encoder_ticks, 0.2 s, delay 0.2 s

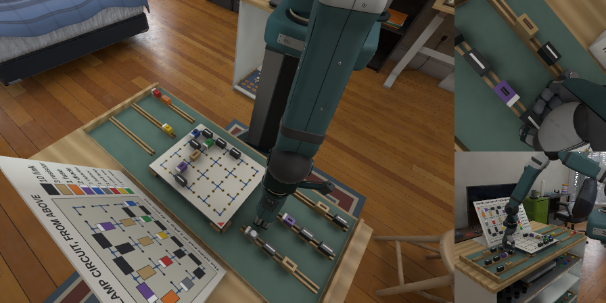R joints -11 56 96 27 20, 519 115 44, -60 9 -80, 79 -12 -60, 11, tips 18 51 120, 23 76 99, 5 78 105. Torso joints 716. Base. Camera 785 68 599, -53 -20 -83, -43 90 5
1923,2687,3145,2360,2271,11,18,51,120,23,76,99,5,78,105,716,0,0,2048

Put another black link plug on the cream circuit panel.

1923,2677,3151,2365,2272,0,20,60,115,23,75,99,5,76,105,716,0,0,2048
